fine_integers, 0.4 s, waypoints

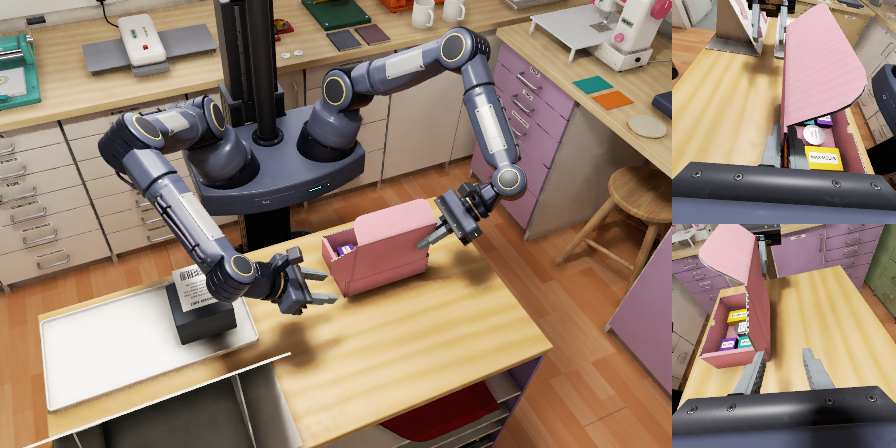R 579 -80 138, -3 82 -58, 99 -3 -10, 46. L 541 159 133, -8 -82 -56, -100 4 9, 7. Base. Camera 1211 -355 1051, -62 29 -73, 40 92 2
57942,-7981,13810,-16899,-15590,-7764,4586,54105,15868,13301,16138,-16037,7602,658,0,0,0

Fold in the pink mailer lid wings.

55442,-5028,12934,-16919,-15589,-7778,4586,54099,15821,12634,16274,-16049,7610,302,-1,-1,-3
